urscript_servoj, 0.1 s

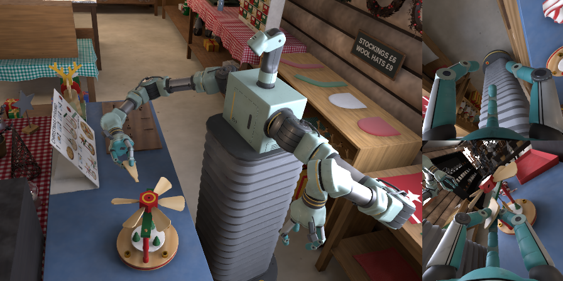R joints 65 44 -78 86 -38 56 -129, 531 -54 236, 1 99 -15, 37 -14 -92, 0, tips 0 -10 147, 5 4 146, -6 4 146. L joints 111 104 -80 127 -141 155 -46, 223 494 310, 1 -1 -100, 99 -11 1, 55, tips 0 36 147, 31 -18 147, -30 -18 147. Torso joints 457. Base. Camera 798 874 1066, -44 -68 -59, -87 48 10
servoj([1.1295, 0.7609, -1.3601, 1.4930, -0.6553, 0.9792, -2.2460]) # right
rq_move(255) # right
set_thumb([0.000, -0.010, 0.147]) # right
set_index([0.005, 0.004, 0.146]) # right
set_middle([-0.006, 0.004, 0.146]) # right
servoj([1.9344, 1.8118, -1.4045, 2.2160, -2.4671, 2.7115, -0.8112]) # left
rq_move(156) # left
set_thumb([0.000, 0.036, 0.147]) # left
set_index([0.031, -0.018, 0.147]) # left
set_middle([-0.030, -0.018, 0.147]) # left
set_torso([0.457])
set_base([0.000, 0.000, 0.0000])

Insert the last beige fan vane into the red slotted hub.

servoj([1.1084, 0.5759, -1.3304, 1.3032, -0.6498, 1.1254, -2.5007]) # right
rq_move(240) # right
set_thumb([-0.001, 0.008, 0.136]) # right
set_index([-0.010, -0.011, 0.133]) # right
set_middle([0.012, -0.007, 0.133]) # right
servoj([1.9352, 1.8133, -1.4052, 2.2171, -2.4662, 2.7104, -0.8106]) # left
rq_move(157) # left
set_thumb([0.000, 0.036, 0.146]) # left
set_index([0.030, -0.018, 0.146]) # left
set_middle([-0.030, -0.017, 0.146]) # left
set_base([0.000, 0.000, 0.0002])
